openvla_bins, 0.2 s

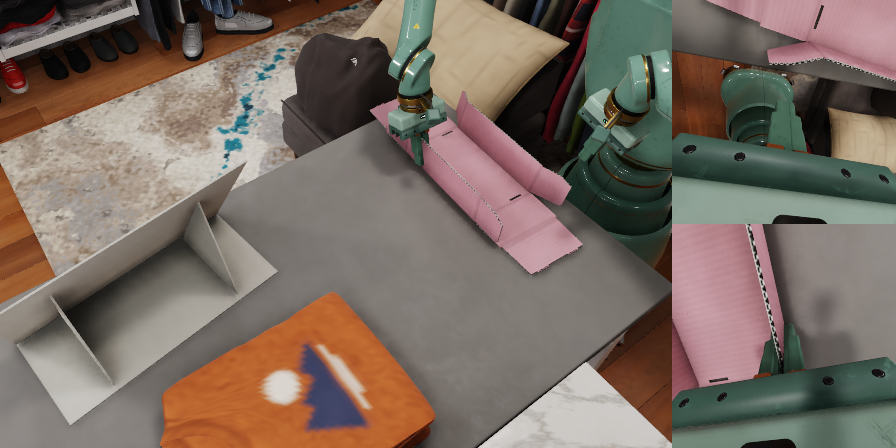R 180 -139 1261, 17 79 58, -85 42 -31, 2. L 480 -135 1146, -12 48 87, -56 -75 34, 0. Base. Camera 925, 0 -62 -78

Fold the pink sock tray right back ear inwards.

126 130 127 127 121 121 0 128 128 128 128 128 128 1 128 128 128
